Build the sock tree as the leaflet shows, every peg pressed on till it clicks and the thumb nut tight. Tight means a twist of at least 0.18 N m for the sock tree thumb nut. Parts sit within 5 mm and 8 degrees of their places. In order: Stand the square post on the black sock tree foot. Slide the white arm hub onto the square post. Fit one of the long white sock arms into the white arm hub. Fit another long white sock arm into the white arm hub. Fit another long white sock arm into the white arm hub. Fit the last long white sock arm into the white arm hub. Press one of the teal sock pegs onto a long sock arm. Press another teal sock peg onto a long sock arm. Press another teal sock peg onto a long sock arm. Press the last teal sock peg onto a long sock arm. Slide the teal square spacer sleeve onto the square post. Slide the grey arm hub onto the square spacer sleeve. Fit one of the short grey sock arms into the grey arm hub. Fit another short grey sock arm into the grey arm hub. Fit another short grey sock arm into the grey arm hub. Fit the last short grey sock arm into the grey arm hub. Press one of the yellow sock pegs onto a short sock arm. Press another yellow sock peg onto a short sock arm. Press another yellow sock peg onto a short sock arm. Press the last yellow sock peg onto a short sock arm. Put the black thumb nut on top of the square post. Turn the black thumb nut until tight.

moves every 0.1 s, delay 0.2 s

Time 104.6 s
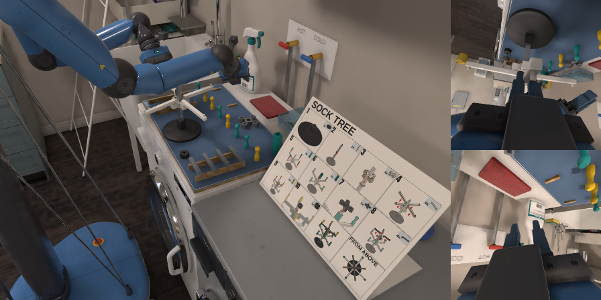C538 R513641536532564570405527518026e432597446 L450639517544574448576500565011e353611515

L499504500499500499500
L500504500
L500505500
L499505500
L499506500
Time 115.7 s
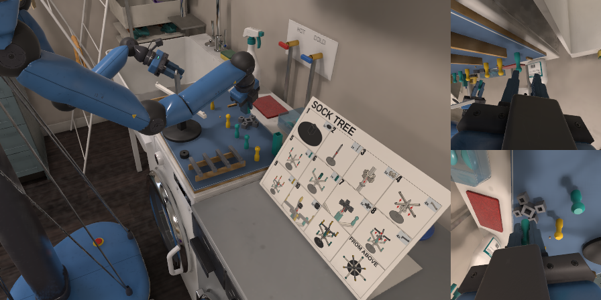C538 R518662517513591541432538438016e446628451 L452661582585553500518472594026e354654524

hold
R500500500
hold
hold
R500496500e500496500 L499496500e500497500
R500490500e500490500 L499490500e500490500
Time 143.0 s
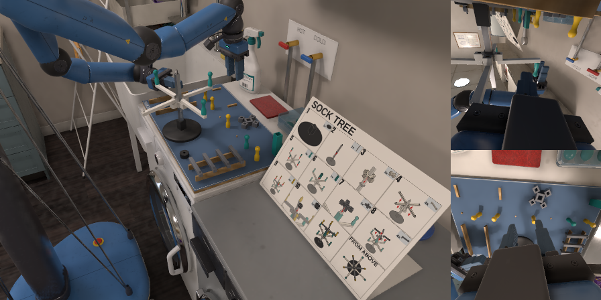C538 R508633523509599508564500423036e445584466 L454648538580493440559490580000e356620523

R524499450508504491500 L451472496504515494500
R523512452508505491500 L462475478504519497500
R520525456508507490500 L474482458503522502500
R510536463507508490500 L484495446502520506500
R499544470505508491500 L490508442501517507500
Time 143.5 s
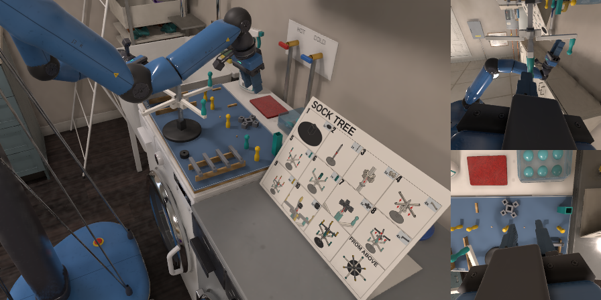C538 R521633496527594521558502418036e441600446 L429636533561492421577479561000e348621517

R491545480503508493500 L496518444499515508500
R486541490502507494500 L502523448499513509500
R487533496501505495500 L507526455499510508500
R492524497499503497500 L511525462499508507500
R496514498499502499500 L512521472499506506500
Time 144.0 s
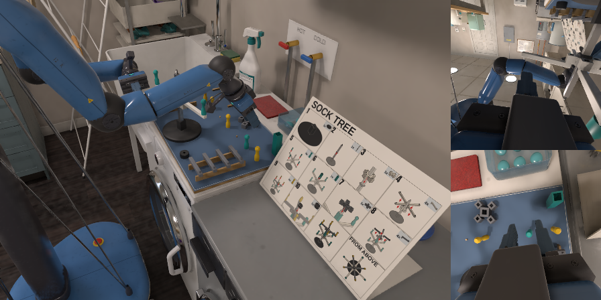C538 R519655484543587524546501411036e425613433 L427643502536499407593492536000e344621511

L512515481499504504500
L508508490500502502500
L503503497
hold
hold
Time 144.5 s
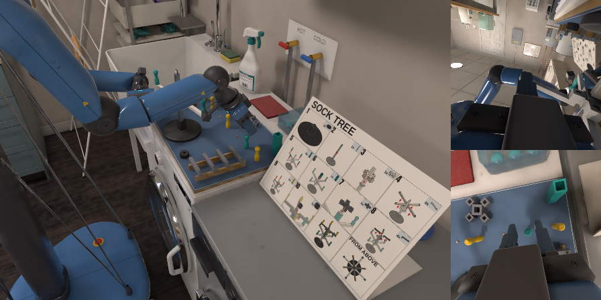C538 R518661483545587522544500410036e421615432 L432652491528500404596500528000e349621514

hold
hold
hold
R501500500
hold
hold
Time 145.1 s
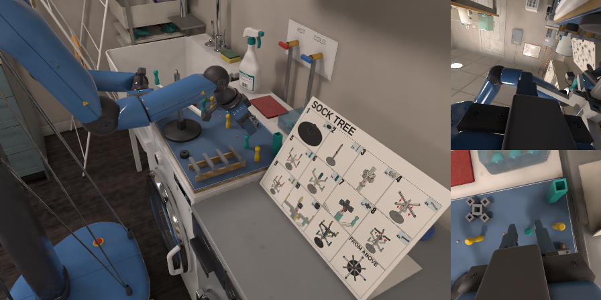C538 R518660484545587522544500410036e421615432 L432652491528500404596500528000e349621514

R500511499
R501523499
R501527499
R500525500
R500520500
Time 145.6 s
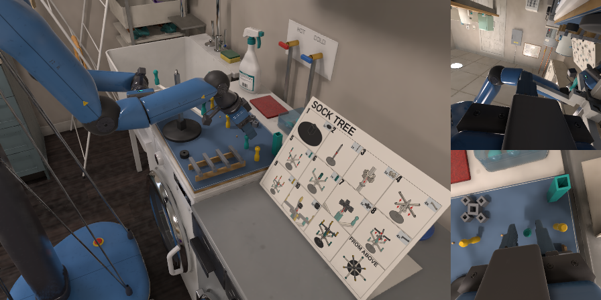C538 R518666483545587522544500410036e422614432 L432652491528500404596500528000e349621514

R499514500500500500464
R499507500
hold
hold
hold
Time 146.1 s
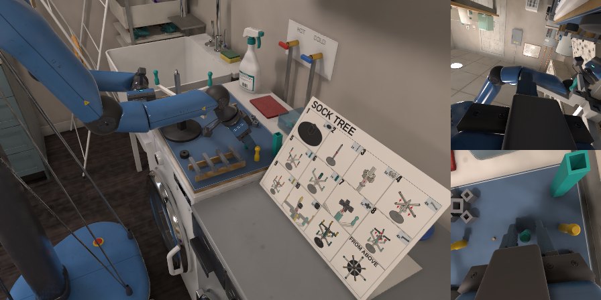C538 R518675483545587522544500410030e422614432 L432652491528500404596500528000e349621514

hold
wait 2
R500481500 L495500514
R500462500 L490500530
R500450500 L487500543
R499443500 L487502545
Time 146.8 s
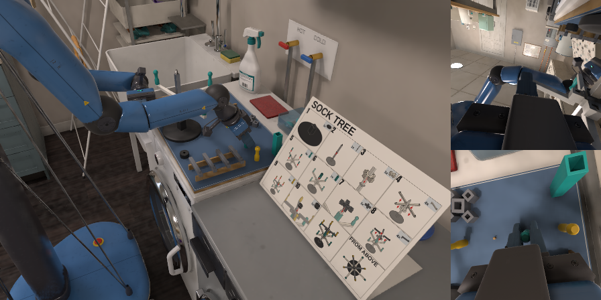C538 R518672483545587522544500410018e422614432 L431652494528500404596500528000e350621515

R495441498499499500500 L492510521498500499500
R489444495498499500500 L498516490497500498500
R475452491497498500500 L505508467
R460460488496496500500 L509495458
R449469486496494500500 L511488465501500501500
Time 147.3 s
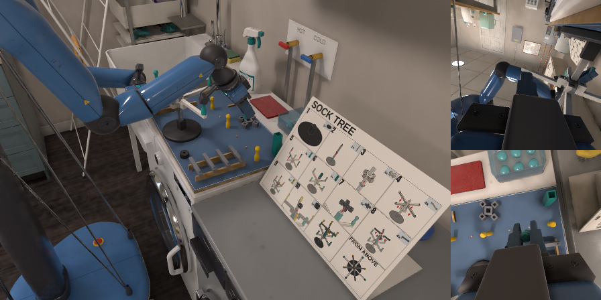C538 R516642483545587521545499410018e422614432 L426656507529497404596499529000e353620519

R444476486497494500500 L511487475503500502500
R441483491498494500500 L511492480
R440488496499494500500 L509498481
R440494502501494500500 L507500483
R439500506502494501500 L505500485
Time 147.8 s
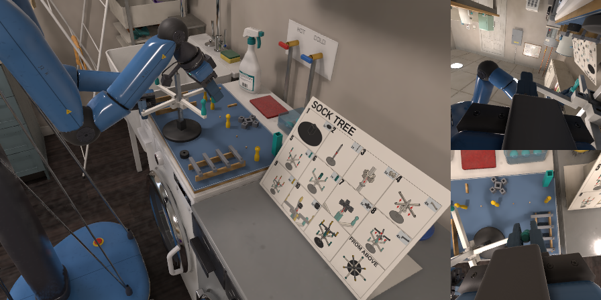C538 R488626476544587521553493416018e408619426 L432652489528500404596500528000e349621514

R439506509502495501500 L503500489
R440509511502495501500 L502500492
R443511514503495501500
R448513515503496501500
R458515513503496501500
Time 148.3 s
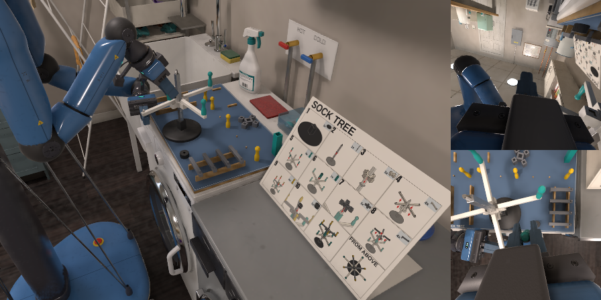C538 R455626479542586528561495421018e390621412 L435652482528500404596500528000e349621513

R470515510504496501500
R484514505
R495513501
R499509501
R499505501
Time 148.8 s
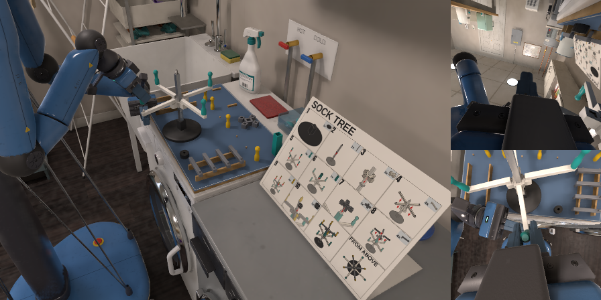C538 R436634485539585535566500425018e385619399 L435652482529500404596500529000e349621513

R500502501
R500501501
hold
hold
R500505500500500499500 L499498499
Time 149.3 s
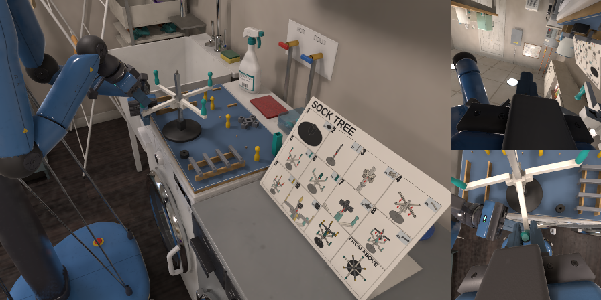C538 R436637485539585535566500425018e385619398 L435652482529500404596500529000e349621513

R500511501499500498500 L498496499
R500512501
R500509501 L499498500
R501509501 L500497500
R501510501 L501496500
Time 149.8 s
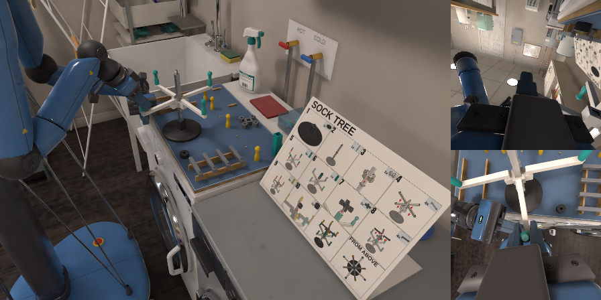C538 R436640486541585534566499425018e385619396 L434651481529500404596500529000e348621513

R501508500 L501496500
hold
hold
hold
R499503499 L501499500
R498499498499500501515 L501501500
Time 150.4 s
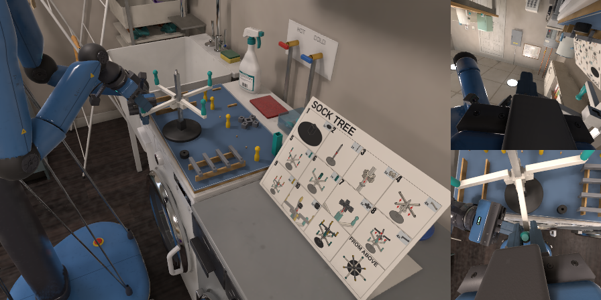C538 R436641486541584535566499425018e384619396 L434651481529501404596500529000e348621513

R499499498499500501512 L501502500
R500499499
L499501500
hold
hold
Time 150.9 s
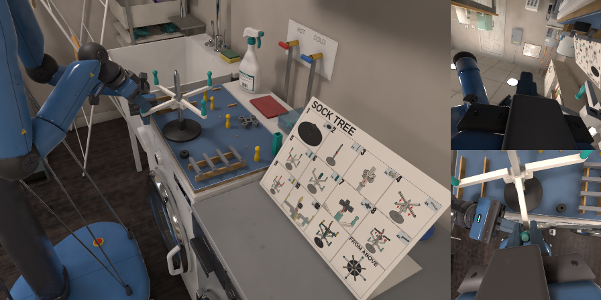C538 R436641486540585534566498425018e384619396 L435652481529500404596500529000e348621513

hold
hold
hold
R486500488 L495500516
R476499475 L487500530500500501500
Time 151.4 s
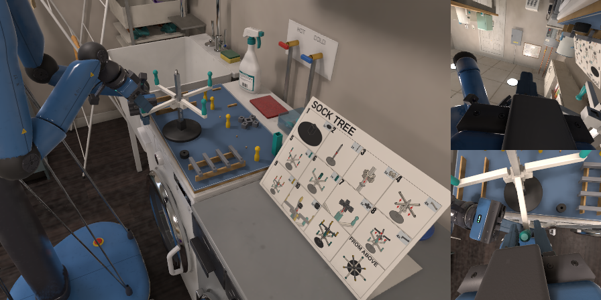C538 R436641486540585534566498425030e384619396 L435652481529500404596500529000e348621513

R492497465502501497500 L473496525497500503500
R517496461503503495516 L463492511496500505500
R535497469503503496500 L468494495499501502500
R544499481502503497500 L479499483502501497500
R553501489502504497500 L487500481502500496500
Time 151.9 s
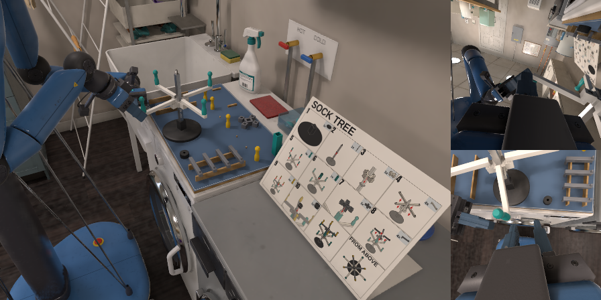C538 R436640470545582535564498423030e377613381 L422650491529498404596505529000e343621511

R561503494502504497500 L491498484501500498500
R565503497502504497500 L494498489501500499500
R565503500502504498500
R563503503501504499500
R563503506501504499500
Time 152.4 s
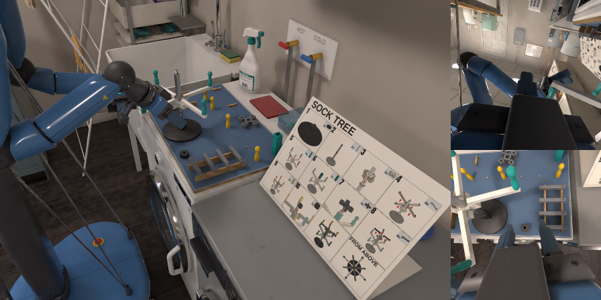C538 R467641466551578536559499419046e371618400 L416649482528500404596500528000e333620506

R562503507501504499500
R560503507501504499500
R560503507500504500500
R561502508500504500500
R561504509500504500500
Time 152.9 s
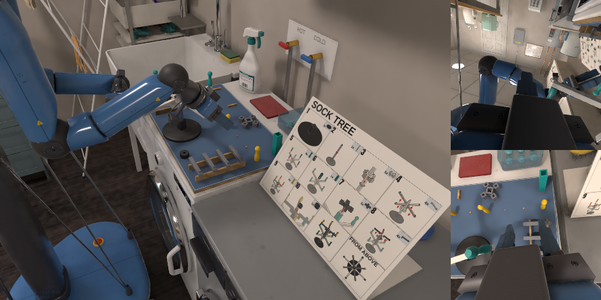C538 R501643468554577534553500415046e396621417 L416649482528500404596500528000e333620506

R561507510500504501500
R556509510500504501500
R549512511499504501500
R536514510499503501500
R522514508499502501500
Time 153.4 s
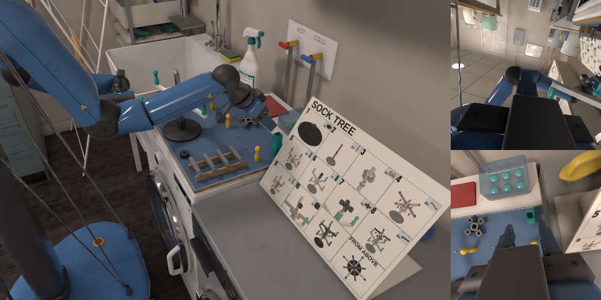C538 R533648473556578529546500411046e424614427 L417649482528500404596500528000e333620506

R510510505
R503503503
hold
hold
hold
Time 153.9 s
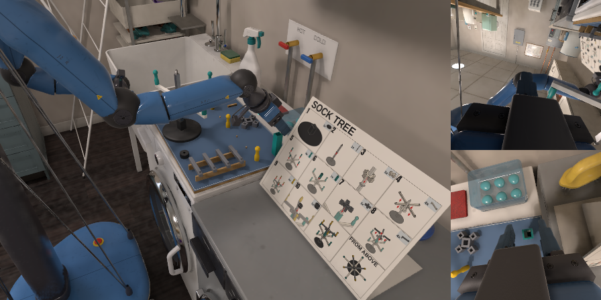C538 R542653476555579527544500410046e435609431 L416649482528500404596500528000e333620506

hold
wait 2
R500499501
hold
hold
R499502500
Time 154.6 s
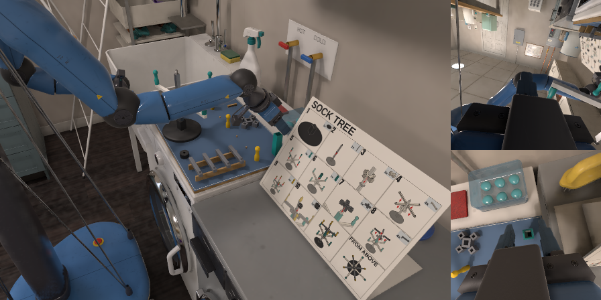C538 R542653476555579527544500410046e435609431 L416649482528500404596500528000e333620506

R500512500
R500523499
R500526499
R500525500500501500500
R500520500
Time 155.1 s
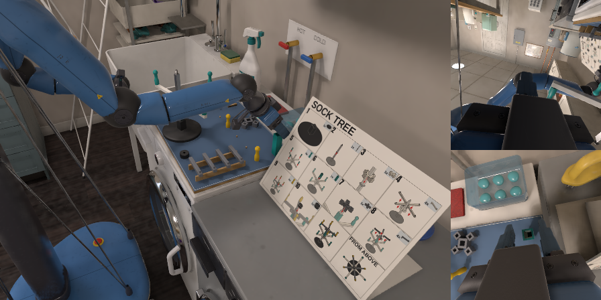C538 R542658476555579527544500410046e435609431 L416649482528500404596500528000e333620506

R499515500500500500460
R499508500500500500460
R499502500500500500460
hold
R500500500500500500469
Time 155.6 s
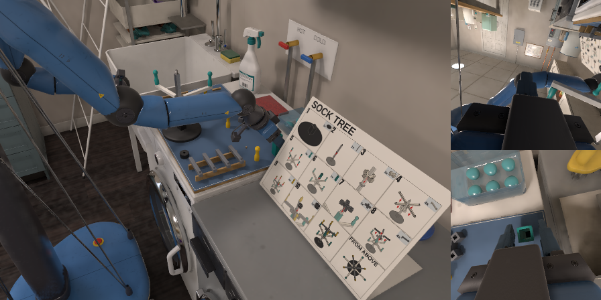C538 R542668476555579526543500410046e436608432 L416649482528500404596500528000e333620506

hold
hold
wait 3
R497482500
R492463501501499499500
R478457506501497498500
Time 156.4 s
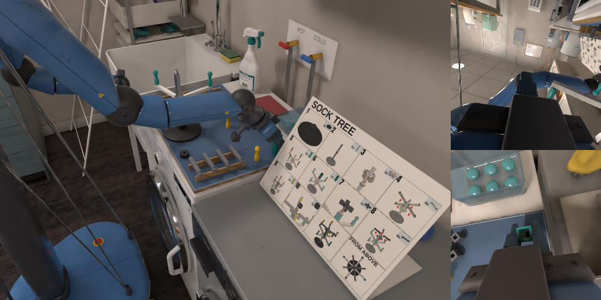C538 R542668476555579527543500410025e436608432 L416649482528500404596500528000e333620506

R465457512500495497500
R456459516500494496500
R453462519500494497500
R454465522500494498500
R455466523500494499500
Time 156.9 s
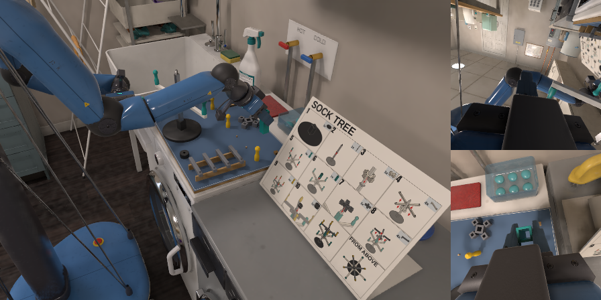C538 R528647480557576531549499413025e423615429 L416649482528500404596500528000e333620506

R455467523499494499500
R454467523499495500500
R453467522499495500500
R452467521499495501500
R451467521500496502500
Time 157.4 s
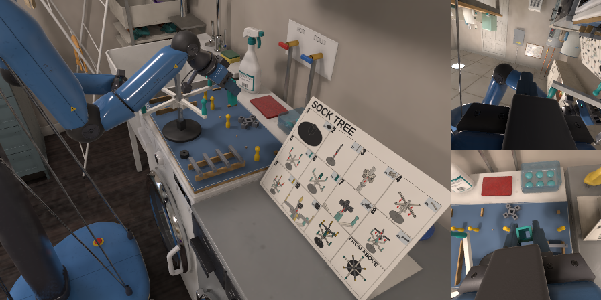C538 R502628492556575536557496418025e411618429 L416649482528500404596500528000e333620506

R450466521500496502500
R450468521499496502500
R452471519500496503500
R459478516500496504500
R468487512500497504500
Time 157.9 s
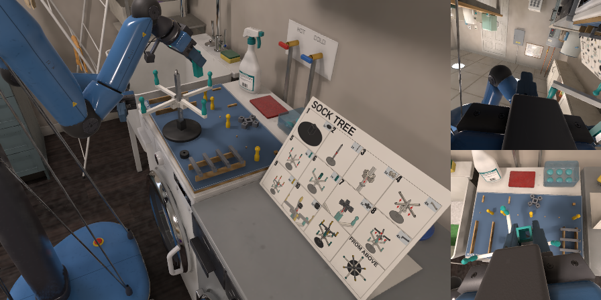C538 R475609503551576539564497423025e407618434 L416649482528500404596500528000e333620506

R482498506501498503500
R494506502
R500508500
R501506500
hold
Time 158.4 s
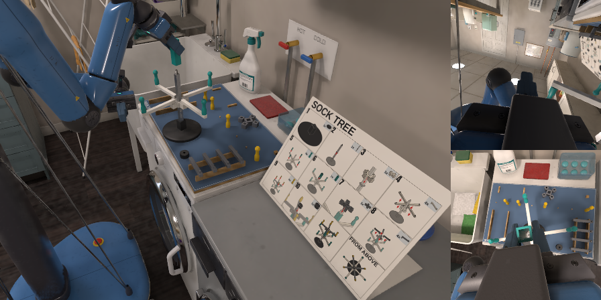C538 R461604509546578542567501426025e406617438 L416649482528500404596500528000e333620506

hold
hold
hold
hold
R500499499
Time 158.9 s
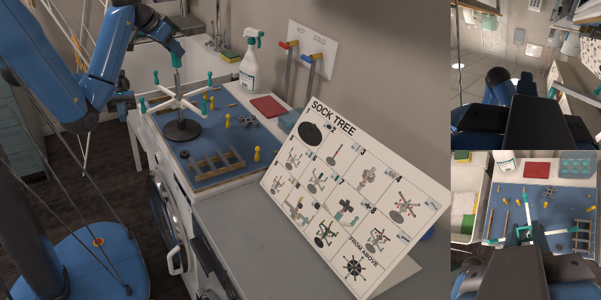C538 R461606509546578542567501426025e405617437 L416649482528500404596500528000e333620506

hold
R499500499
hold
hold
R500505500499501501500
R499511500499502501500
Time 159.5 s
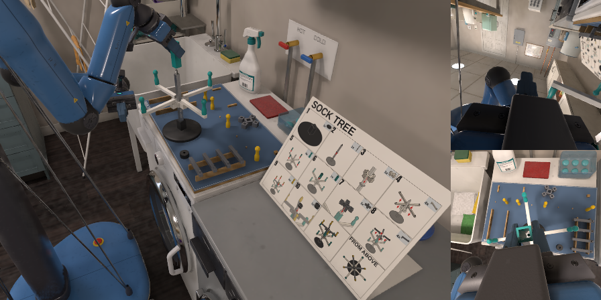C538 R461606508546578542567501426025e405618436 L416649482528500404596500528000e333620506

R499512500
R499510500
R499508500
R500505500
R500504500
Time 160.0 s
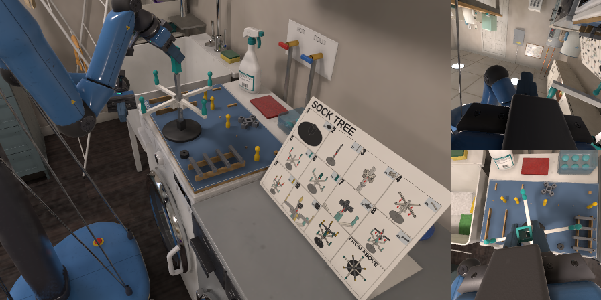C538 R461611508546579541566501425025e404618434 L416649482528500404596500528000e333620506

R500503500
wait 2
R499500500
hold
R500500500
hold
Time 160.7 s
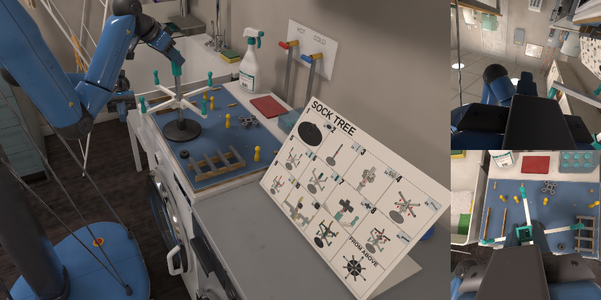C538 R461613508546579541566501425025e403619433 L416649482528500404596500528000e333620506

R500506500
R500518500
R500528500
R500532499
R500531499
R499529499
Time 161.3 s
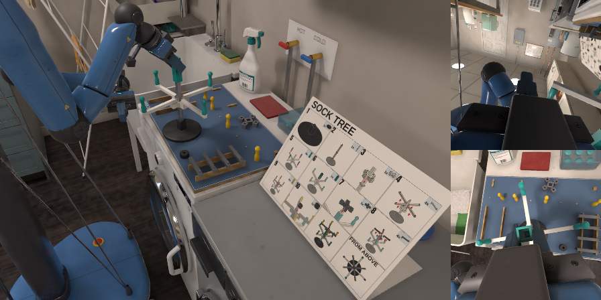C538 R461621509546579541566501425025e400620429 L416649482528500404596500528000e333620506

R499524500
R499518500
R499511499
hold
R500500500
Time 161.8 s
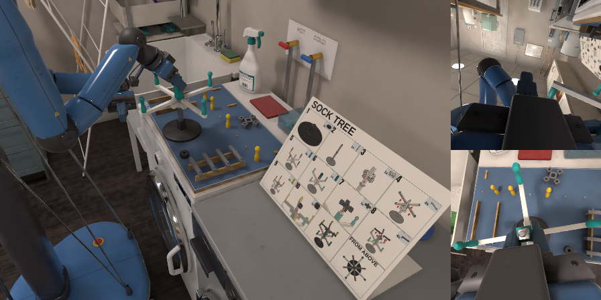C538 R461635508546579541566501425025e396621422 L416649482528500404596500528000e333620506

hold
hold
R500499500500500500515
hold
R500500500
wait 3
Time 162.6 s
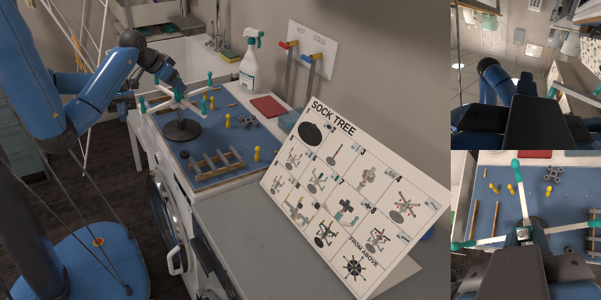C538 R461636508546579541566501425032e396621421 L416649482528500404596500528000e333620506

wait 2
R486499487
R475497477500499500500
R479489482497496503500
R493480494494492506540
R519479510494491507540
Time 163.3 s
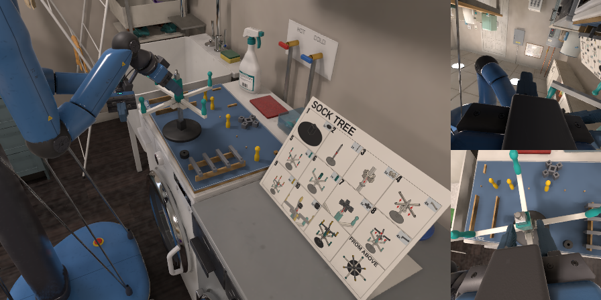C538 R455636503545579541566501425040e392621415 L417649483528500404596500528000e333620506

R543482523496492506540
R554484527497493505540
R555486524497494504535
R555491519498494503500
R555498513499494503500
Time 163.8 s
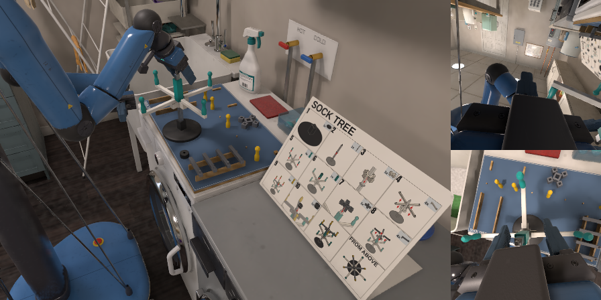C538 R468626509531586540577503436071e407618434 L416649483528500404596500528000e333620506

R552512507499494502500
R549527504500495501500
R543541503501496499500
R537549504501497498500
R531552506501498497500
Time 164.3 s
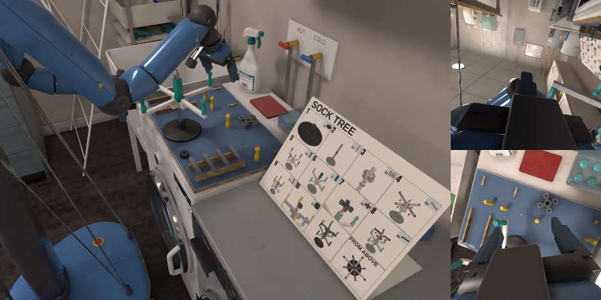C538 R497630516521589540583505445092e428608445 L416649482528500404596500528000e333620506

R527552506501499496500
R522549504
R519544502501500497500
R514535501501500496500
R508524500
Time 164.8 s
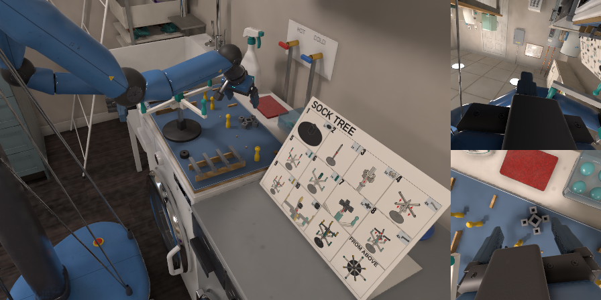C538 R515657519522588542586503448092e437602447 L416649482528500404596500528000e333620506

R503512500
R500504500500500499500
hold
hold
hold
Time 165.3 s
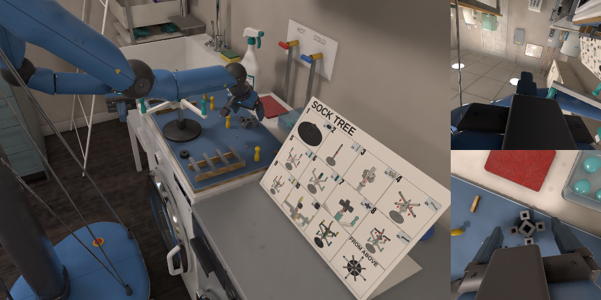C538 R519668519525587543586501448092e441599449 L416649482528500404596500528000e333620506

hold
hold
R500500501
hold
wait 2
R500509500
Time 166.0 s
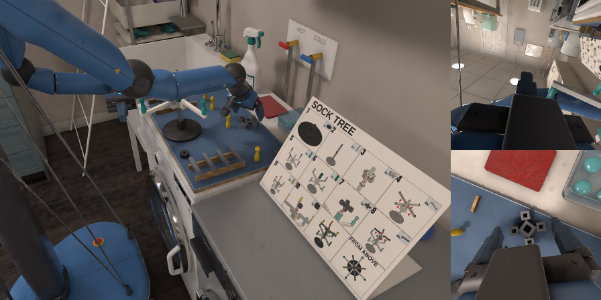C538 R519669520526587543586500448092e441599450 L416649482528500404596500528000e333620506

R501518500
R501518499
R501513499500500500460
R500506499500500500460
R499501500500500500460
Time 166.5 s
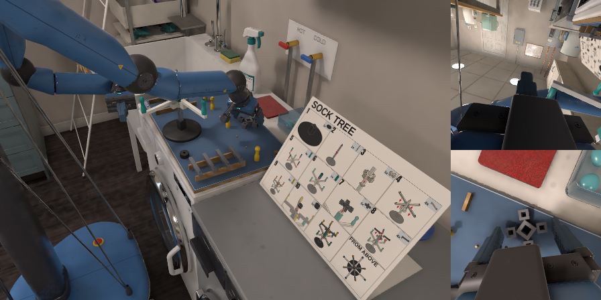C538 R520675520526587543586500449092e443596451 L416649482528500404596500528000e333620506

hold
hold
R500500500
hold
hold
